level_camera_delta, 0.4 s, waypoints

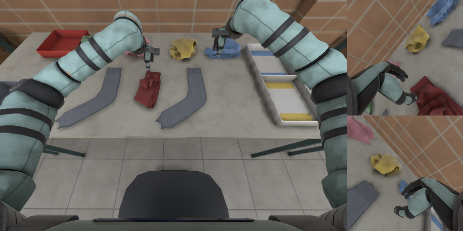R 187 324 477, 0 100 0, 0 0 100, 31, tips 13 18 104, 18 61 105, 3 61 105. L -107 362 447, 0 100 -1, -9 -1 -100, 43, tips 12 -12 104, 17 -67 105, 3 -67 105. Base. Head 0 49. Camera 445, 0 89 46, 100 0 0

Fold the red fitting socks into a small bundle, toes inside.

R500500500t500500500i500500500m500500500 L504551511486503501487t500492500i500508500m500506500 B500500500
